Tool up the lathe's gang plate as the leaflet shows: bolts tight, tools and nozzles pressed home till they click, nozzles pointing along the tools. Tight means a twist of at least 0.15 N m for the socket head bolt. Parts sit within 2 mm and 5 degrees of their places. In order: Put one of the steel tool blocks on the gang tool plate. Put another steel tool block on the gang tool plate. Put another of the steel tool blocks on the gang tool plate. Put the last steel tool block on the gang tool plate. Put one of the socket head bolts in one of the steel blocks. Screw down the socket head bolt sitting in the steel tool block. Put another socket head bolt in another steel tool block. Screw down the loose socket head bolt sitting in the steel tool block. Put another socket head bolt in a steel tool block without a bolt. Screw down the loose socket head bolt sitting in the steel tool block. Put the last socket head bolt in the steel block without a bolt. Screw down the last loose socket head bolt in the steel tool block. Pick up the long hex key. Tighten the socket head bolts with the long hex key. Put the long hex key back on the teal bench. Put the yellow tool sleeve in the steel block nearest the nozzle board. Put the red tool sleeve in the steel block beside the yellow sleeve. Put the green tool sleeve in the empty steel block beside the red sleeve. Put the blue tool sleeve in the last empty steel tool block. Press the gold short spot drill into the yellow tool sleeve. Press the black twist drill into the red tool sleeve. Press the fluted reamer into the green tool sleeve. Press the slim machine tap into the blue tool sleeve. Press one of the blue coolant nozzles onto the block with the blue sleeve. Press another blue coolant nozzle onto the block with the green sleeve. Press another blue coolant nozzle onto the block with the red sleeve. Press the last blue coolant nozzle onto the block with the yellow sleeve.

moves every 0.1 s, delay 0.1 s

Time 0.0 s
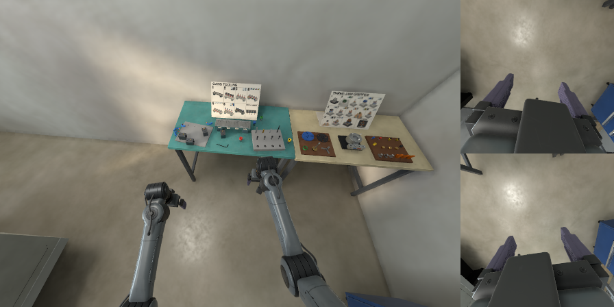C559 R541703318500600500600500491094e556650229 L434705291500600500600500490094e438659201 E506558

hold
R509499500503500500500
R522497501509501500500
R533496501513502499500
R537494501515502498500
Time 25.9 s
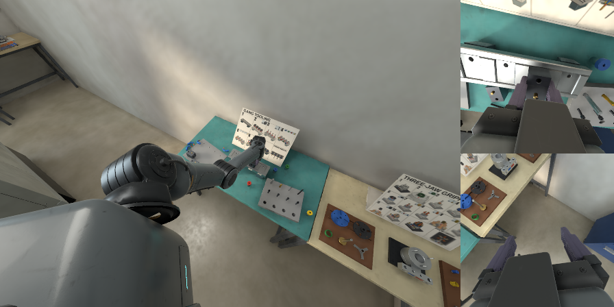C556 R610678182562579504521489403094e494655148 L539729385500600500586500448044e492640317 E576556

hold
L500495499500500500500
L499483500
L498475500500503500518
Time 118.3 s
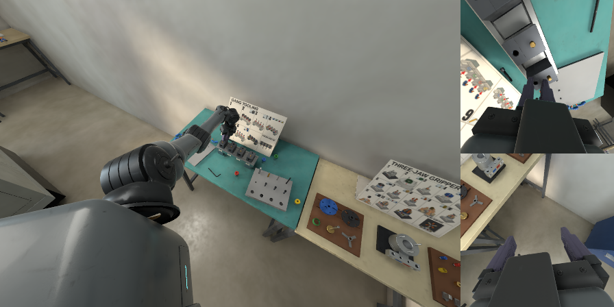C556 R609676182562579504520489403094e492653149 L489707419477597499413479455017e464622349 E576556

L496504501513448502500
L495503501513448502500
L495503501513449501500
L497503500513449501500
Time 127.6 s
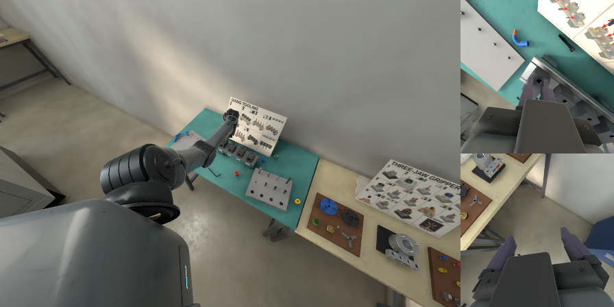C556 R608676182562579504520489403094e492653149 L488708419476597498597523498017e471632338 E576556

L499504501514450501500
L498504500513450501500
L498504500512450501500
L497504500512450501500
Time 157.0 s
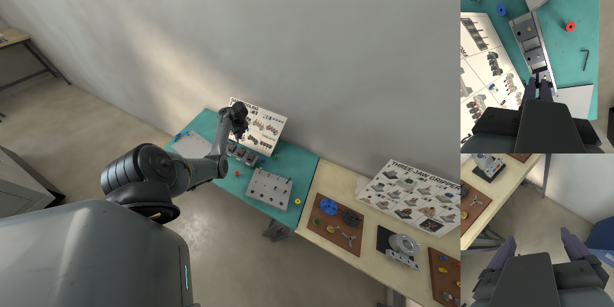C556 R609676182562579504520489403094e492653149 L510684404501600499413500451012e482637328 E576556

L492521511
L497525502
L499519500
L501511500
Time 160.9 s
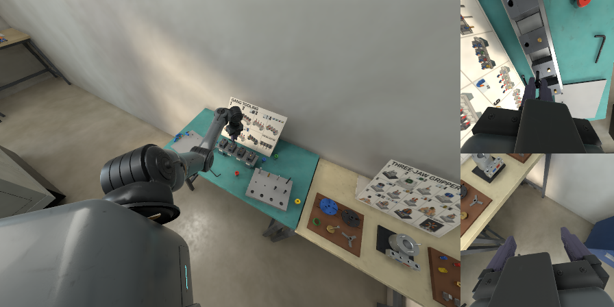C556 R609676182562579504520489403094e492653149 L505696410498600504413501451012e468636334 E576556

L500502500
L500502500
L500503500
L500503500
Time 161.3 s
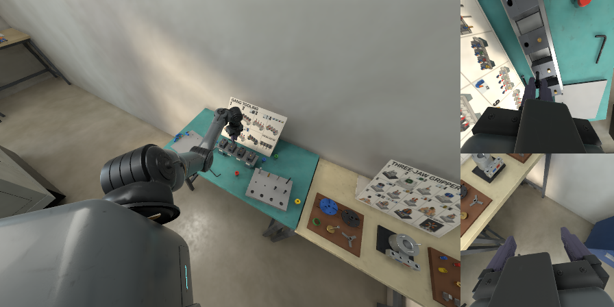C556 R609676182562579504520489403094e492653149 L505697410499600504413501451012e467636334 E576556

L500503500
L500504500
L499505500
L499505500
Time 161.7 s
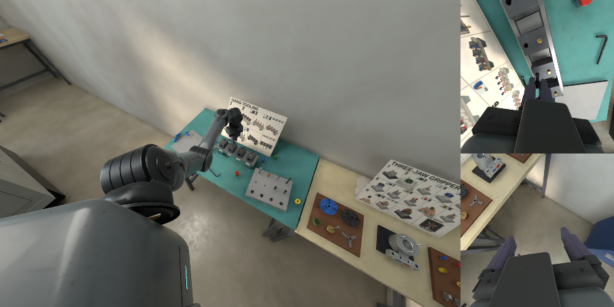C556 R609676182562579504520489403094e492653149 L505699410499600504413501451012e466636335 E576556

L500505500
L500506500
L500506500
L500505500
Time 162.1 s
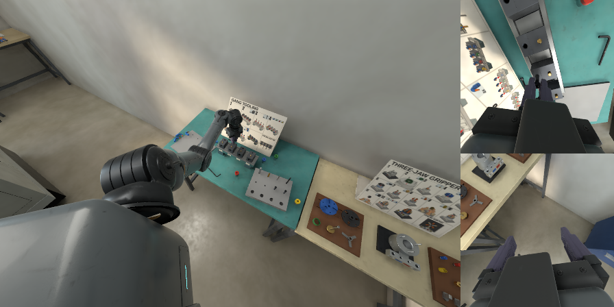C556 R609676182562579504520489403094e492653149 L505701410499600504413501451012e465636335 E576556

L500505500
L500506500
L499506500
L500505500
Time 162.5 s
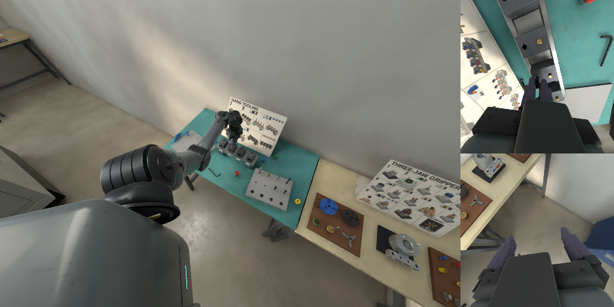C556 R609676182562579504520489403094e492653149 L505704410499600504413501451012e464636336 E576556

L500505500
L500505500
L500505500
L500505500
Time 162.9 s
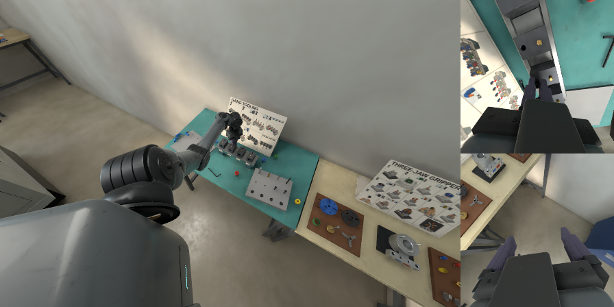C556 R609676182562579504520489403094e492653149 L505706410499600504413501451012e464636336 E576556

L500503500
L500501500
hold
hold
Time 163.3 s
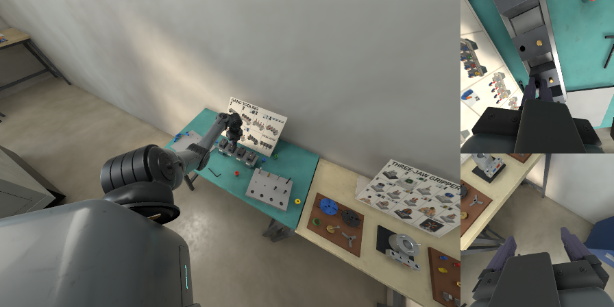C556 R609676182562579504520489403094e492653149 L505708410499600505413501451012e463636336 E576556

L500501500
L500501500499504500500
L500501500499521501500
L500501500499538502500
L500501500500546502500
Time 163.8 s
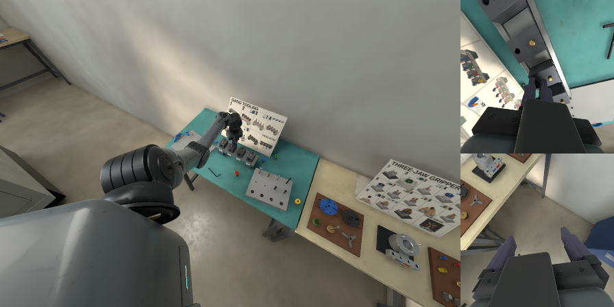C556 R608676182562579504520489403094e492653149 L505708410499600504404500472012e463634338 E576556

L500501500500548502500e494488513
L500501500499548502500
L500501500499548502500
L501501500499548502500
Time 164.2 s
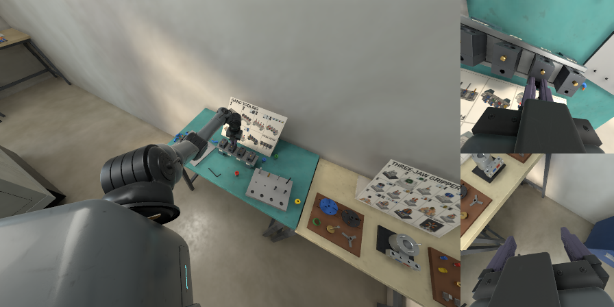C556 R609677182562579504520489403094e492653149 L505708410499600504409497542012e461628345 E576556

L501501500500548502500e498490509
L501501500500548502500
L501501500500548502500
L501501500499548502500
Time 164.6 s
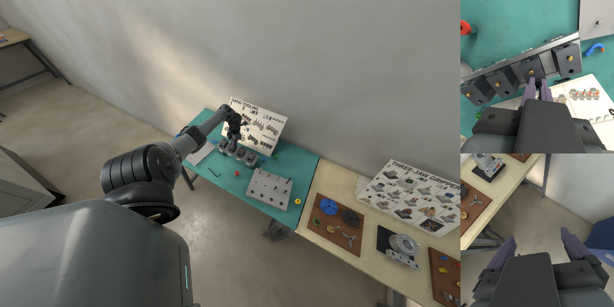C556 R608677182562579504520489403094e492653149 L505708410499600504462496592012e460623349 E576556

L501501500499545502514
L501501500500528501506
hold
hold
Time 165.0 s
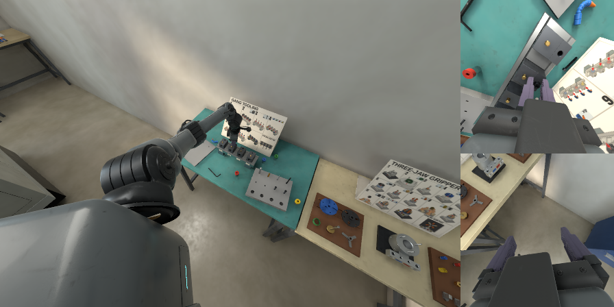C556 R609676182562579504520489403094e492653149 L505708410498600504512496599024e460619352 E576556

hold
hold
hold
hold
L500500499499499500500
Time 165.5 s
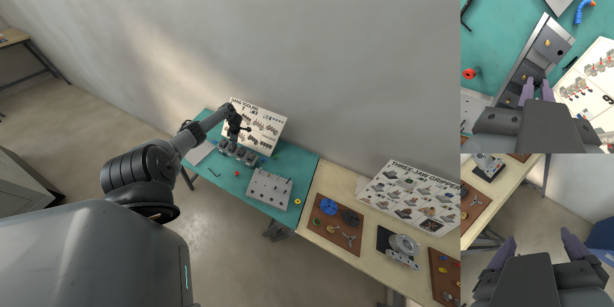C556 R609676182562579504520489403094e492653149 L505708410498600504512496599018e460619352 E576556

L500500499498493499500
L500500500497484498500e507493505
L499500500497469498500
L500499501499454499500
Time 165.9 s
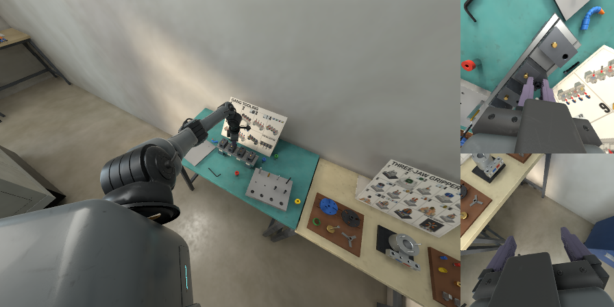C556 R609676182562579504520489403094e492653149 L505708410500600500494500600018e461617353 E576556

L499501499500449500500e501510494
L500501499500448500500
L500500500500448500500e500511492
L500499501500447500500
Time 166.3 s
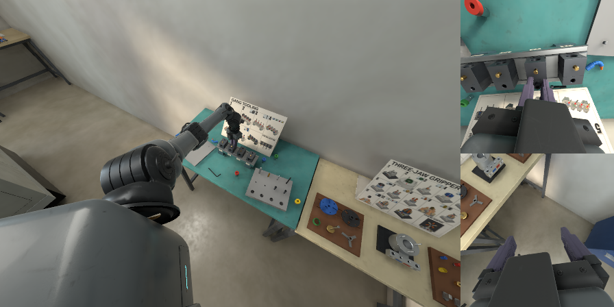C556 R609676182562579504520489403094e492653149 L505708410500600500425500566018e462620351 E576556

L500500500500447500500
L500501500500448500500e502513489
L500501500500448500500
L500501499500448500500
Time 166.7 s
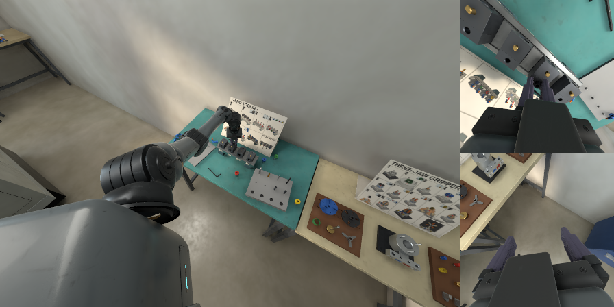C556 R609676182562579504520489403094e492653149 L505708410501600500400501491018e462625347 E576556

L500499501500448500500
L500500501500448500500e506516484
L500500500500448501500
L500501499500448501500
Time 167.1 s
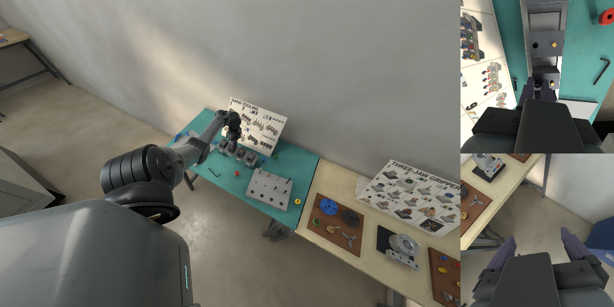C556 R608676182562579504520489403094e492653149 L505708410501600500438500422018e464631341 E576556

L501500500501448500500
L500500500500448500500
L500500500500448500500
L500499501500448500500
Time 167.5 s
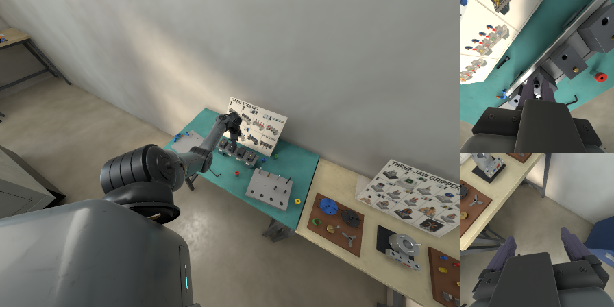C556 R609676182562579504520489403094e492653149 L504708410500600500514500401018e466637334 E576556

L500500500500448500500
L500501499500448501500
L501500500501448501500
L501500500501448500500
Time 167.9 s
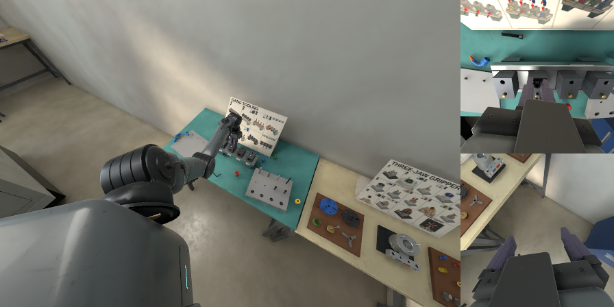C556 R609676182562579504520489403094e492653149 L505708410500600500582500442018e469640329 E576556

L500500500500449500500
L499501500500449500500
L500500501500448500500
L500499500500448500500
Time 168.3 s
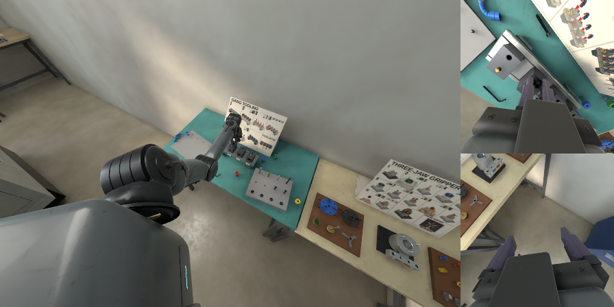C556 R609676182562579504520489403094e492653149 L504708410500600500598500518018e472641326 E576556

L500500500500448501500
L500501500500448501500
L500499500500448500500
L500499500500452500500
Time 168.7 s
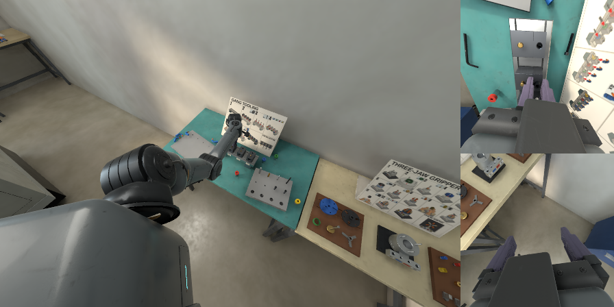C556 R609676182562579504520489403094e492653149 L505708410500600500554500584018e476639327 E576556

L500500500500471500500
L500500500500490501500
hold
L500500500500501500500
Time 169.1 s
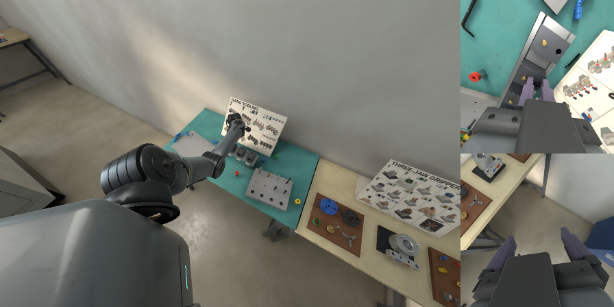C556 R608676182562579504520489403094e492653149 L505708410500600500520500598018e480638328 E576556

hold
L500501500500500500482
hold
hold
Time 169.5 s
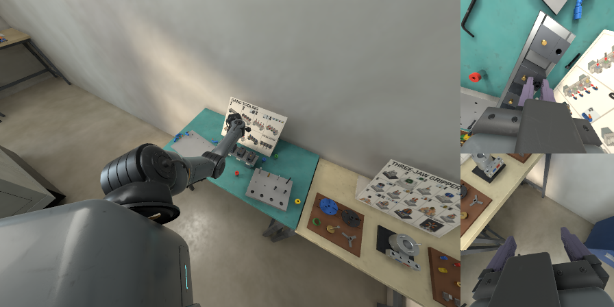C556 R609676182562579504520489403094e492653149 L505708410500600500520500598018e480638328 E576556

hold
hold
hold
L500500500500504500500
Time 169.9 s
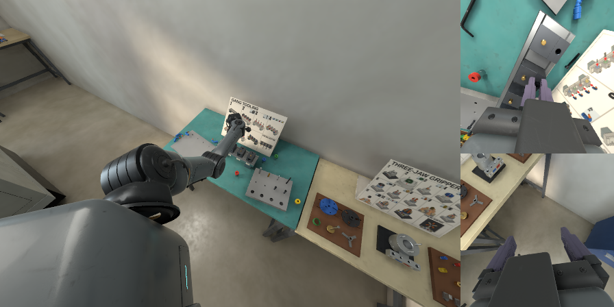C556 R609676182562579504520489403094e492653149 L505708410500600500520500598012e480638328 E576556

L500500500500523500500
L500500500500544500500
L500500500500552500500
L500499500500554500500
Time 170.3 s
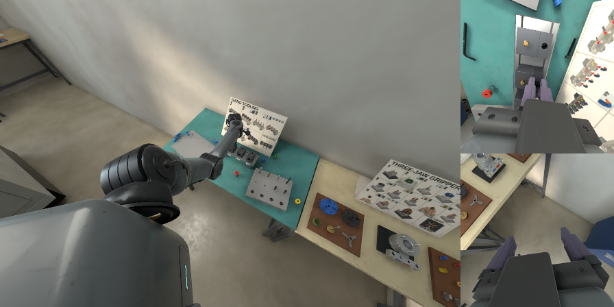C556 R608676182562579504520489403094e492653149 L505708410500600500561500579012e477639327 E576556

L500499500500554500500
L500499500500554500500
L500499500500554500500
L500499500500554501500
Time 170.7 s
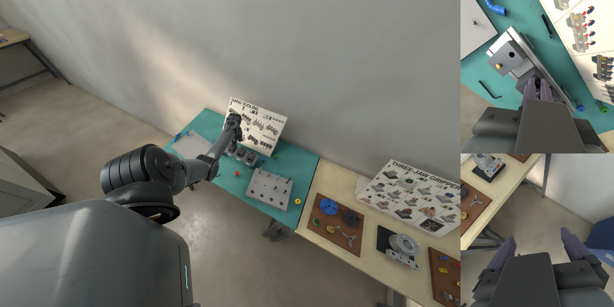C556 R608676182562579504520489403094e492653149 L505708410500600500600500509012e473641326 E576556

L500499500500554500500
L500499500500554500500
L500499500500554500500
L500499500500554500500
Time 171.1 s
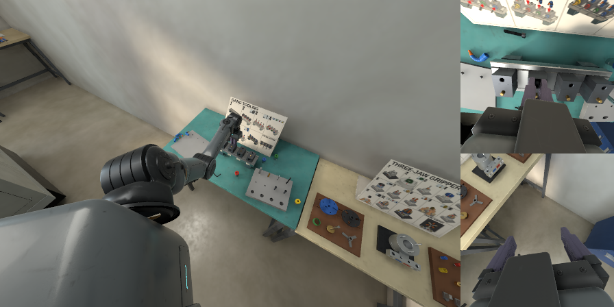C556 R608676182562579504520489403094e492653149 L505708410500600500574500433012e470640328 E576556

L500499500500554500500
L500499500500553500500
L500499500501553500500
L500499500501553500500
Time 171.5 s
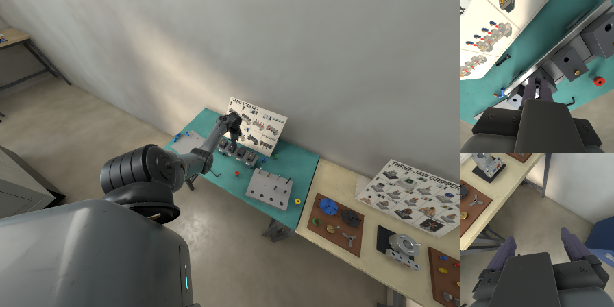C556 R609676182562579504520489403094e492653149 L505708410500600500500500400012e467638333 E576556

L501499500500553501500
L501499500500553501500
L501499500500554500500
L500499500500554500500
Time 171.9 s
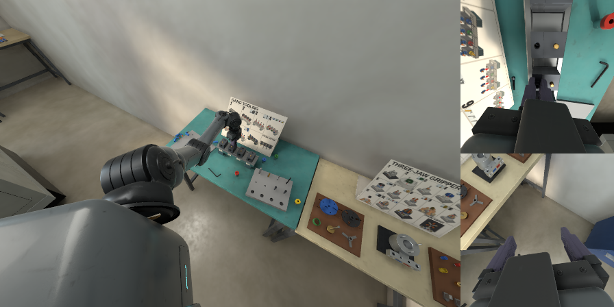C556 R608676182562579504520489403094e492653149 L505708410500600500427500432012e464632340 E576556

L500499499500553500500
L500499499500553500500
L500499499500553500500
L500499499500553500500
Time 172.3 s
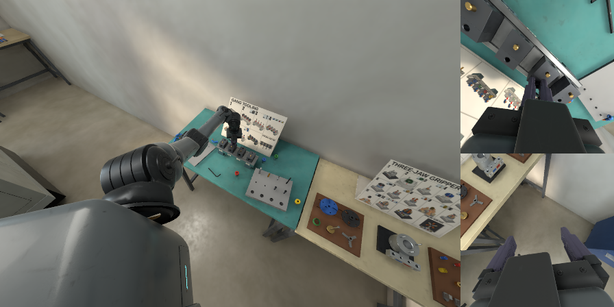C556 R609676182562579504520489403094e492653149 L505708410500600500400500508012e462625347 E576556

L500499499500553500500e501490508
L500499499500553501500
L500499499500554501500
L500499499499553500500
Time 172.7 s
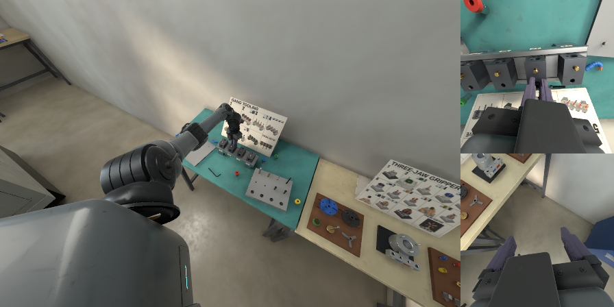C556 R609676182562579504520489403094e492653149 L505708410500600500438500579012e461620351 E576556

L500499499499553500500e502493505
L500499499500550500514
L500499499500531500506
hold
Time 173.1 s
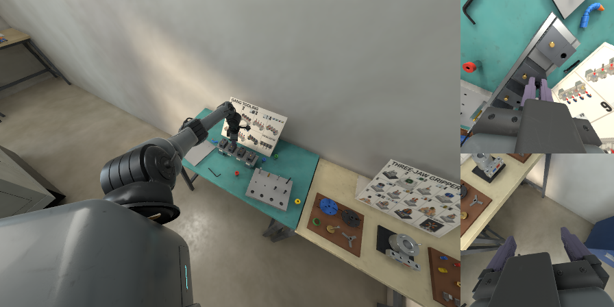C556 R609676182562579504520489403094e492653149 L505708410500600500509500600012e462617354 E576556

hold
hold
L501500500500493500500
L500500501500483500500
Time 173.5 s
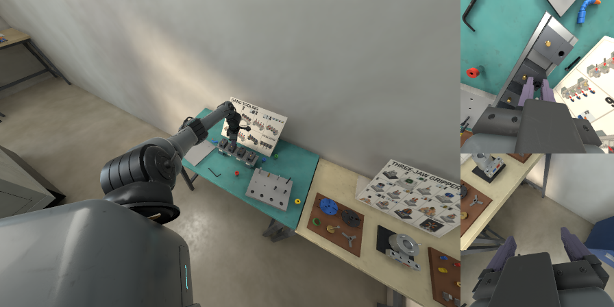C556 R609676182562579504520489403094e492653149 L505708410500600500511500599018e462616354 E576556

L500500501500468500500
L500500500500454500500
L500500500500448500500
L500500500500448500500
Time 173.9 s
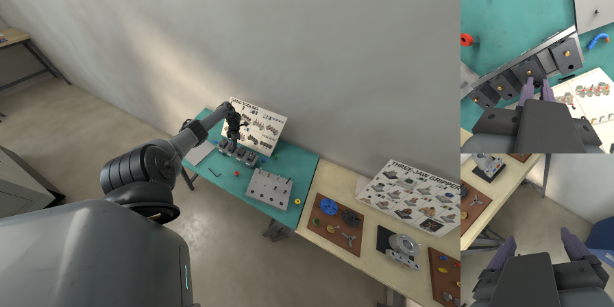C556 R609676182562579504520489403094e492653149 L505708410500600500457500590018e462618353 E576556

L500500500500448500500
L500500500500448500500
L500500500500447500500e501512490
L500500500500447500500
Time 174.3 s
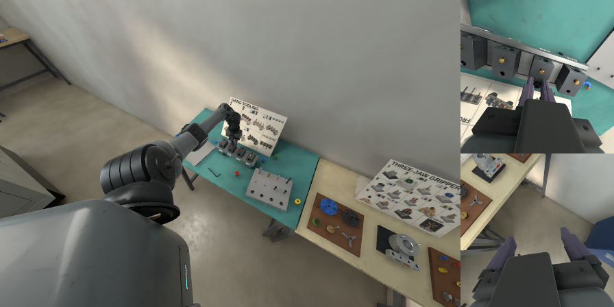C556 R609676182562579504520489403094e492653149 L505708410501600500405501531018e461621351 E576556

L500501499500448501500
L500500501500448501500
L501500500500448500500e503515486
L500500500500448500500
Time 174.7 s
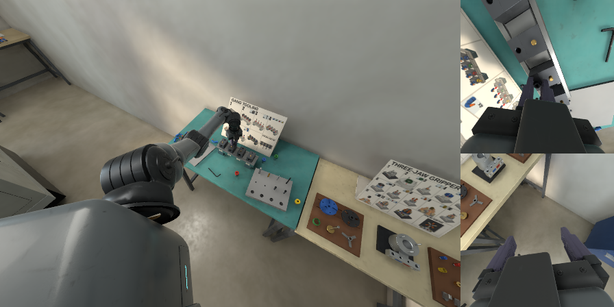C556 R609677182562579504520489403094e492653149 L505708411500600500412500452018e462626346 E576556

L500501499500448500500
L500500501501448500500
L500500500500448500500
L500500499500448500500
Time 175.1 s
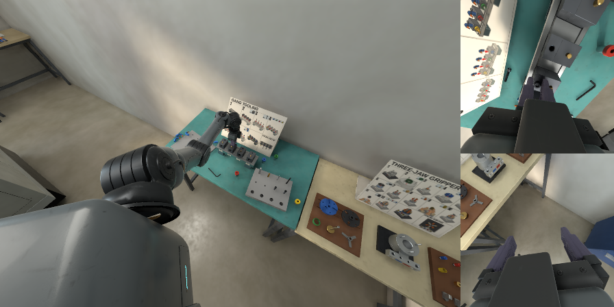C556 R609677182562579504520489403094e492653149 L505708410501600500474500404018e464633339 E576556

L501500500500448501500
L500500500500448501500
L500500501501448500500
L500500500501448500500
